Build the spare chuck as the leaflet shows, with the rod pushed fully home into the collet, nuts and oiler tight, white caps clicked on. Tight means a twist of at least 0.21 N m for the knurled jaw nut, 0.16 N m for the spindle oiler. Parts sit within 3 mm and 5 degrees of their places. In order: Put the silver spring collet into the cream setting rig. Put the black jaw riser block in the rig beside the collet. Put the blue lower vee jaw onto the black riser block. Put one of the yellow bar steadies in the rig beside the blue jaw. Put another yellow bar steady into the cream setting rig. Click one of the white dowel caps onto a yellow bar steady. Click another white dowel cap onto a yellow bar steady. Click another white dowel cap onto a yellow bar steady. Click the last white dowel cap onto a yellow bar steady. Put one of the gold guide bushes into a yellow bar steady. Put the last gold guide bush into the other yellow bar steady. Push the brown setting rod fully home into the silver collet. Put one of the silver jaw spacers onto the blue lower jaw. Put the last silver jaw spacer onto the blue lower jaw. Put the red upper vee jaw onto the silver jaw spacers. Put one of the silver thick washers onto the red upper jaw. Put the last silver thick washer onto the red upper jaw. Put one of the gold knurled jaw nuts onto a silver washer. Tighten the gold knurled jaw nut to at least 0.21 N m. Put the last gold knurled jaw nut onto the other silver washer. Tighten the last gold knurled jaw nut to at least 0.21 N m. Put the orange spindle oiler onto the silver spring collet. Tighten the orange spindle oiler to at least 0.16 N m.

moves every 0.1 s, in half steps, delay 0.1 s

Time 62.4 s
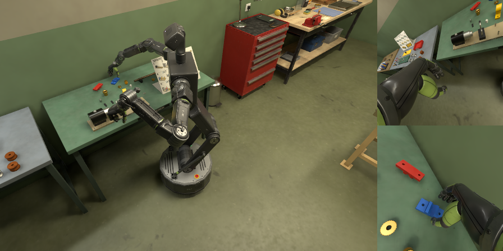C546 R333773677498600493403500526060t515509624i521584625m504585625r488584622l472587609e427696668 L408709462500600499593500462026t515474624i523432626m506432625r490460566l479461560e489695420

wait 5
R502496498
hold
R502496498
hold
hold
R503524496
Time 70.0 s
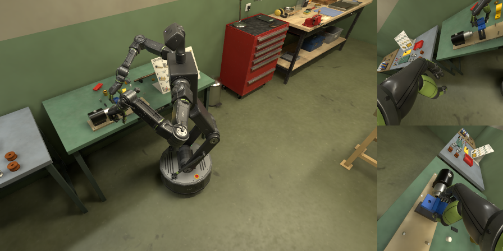C546 R370757564505600495423500436034t515523624i521572625m503572625r487572622l472569609e412682650 L407709461500600500593500462026t515474624i523432626m506432625r490460566l479461560e490694420

R500506502498500498500
R502506502
R502506502500500500500
R502508502
R502508502
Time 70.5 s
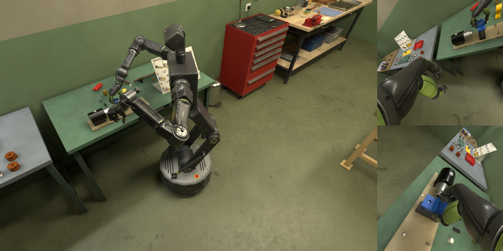C546 R370760564506600494423501436034t515523624i521572625m503572625r487572622l472569609e411684650 L407709461500600500593500462026t515474624i523432626m506432625r490460566l479461560e490694420

R502506502
R502506502
R502506502
R502506502
R502506502
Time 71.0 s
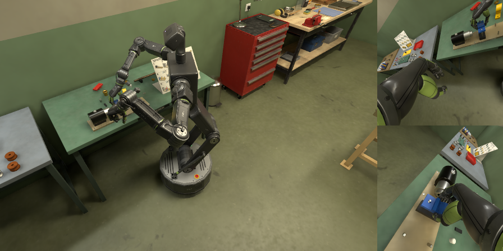C546 R370763564506600494423501436034t515523624i521572625m503572625r487572622l472569609e411686650 L407709461500600500593500462026t515474624i523432626m506432625r490460566l479461560e490694420

R502496502
hold
R502496502
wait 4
Rt500529491m501491498r501495499
R504498503
R504500503
R504502501
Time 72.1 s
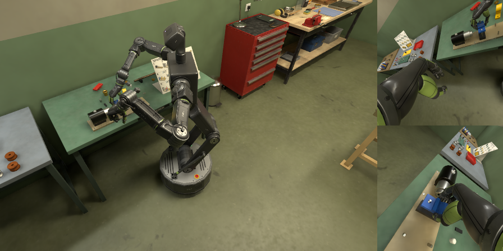C546 R370763564506600494423501436034t515523624i521572625m504572625r487572622l472569609e411686650 L407709461500600500593500462026t515474624i523432626m506432625r490460566l479461560e490694420

R502506502
R502508502
R502496502500500500500
hold
hold
